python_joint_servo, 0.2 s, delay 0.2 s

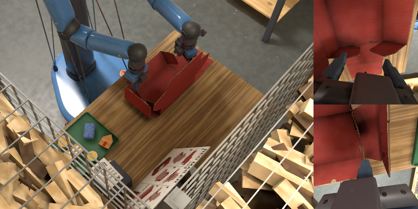R joints -14 4 101 -4 -106 13, 449 -138 881, 1 -7 -100, 1 -100 7, 0. L joints -14 16 84 0 -105 -94, 502 113 870, -8 2 -100, -95 30 8, 93. Torso joints 747. Base. Camera 1129 -846 2503, -30 38 -87, 74 67 4
right.servo_j([-0.247, 0.076, 1.771, -0.071, -1.856, 0.219])
right.gripper.move(0.000)
left.servo_j([-0.240, 0.279, 1.467, -0.004, -1.832, -1.641])
left.gripper.move(0.093)
torso.move(0.747)
base.move(0.000, 0.000, 0.000)

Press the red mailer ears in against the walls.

right.servo_j([-0.228, 0.177, 1.584, -0.070, -1.776, 0.205])
left.servo_j([-0.239, 0.291, 1.433, -0.004, -1.831, -1.643])
left.gripper.move(0.094)
torso.move(0.746)
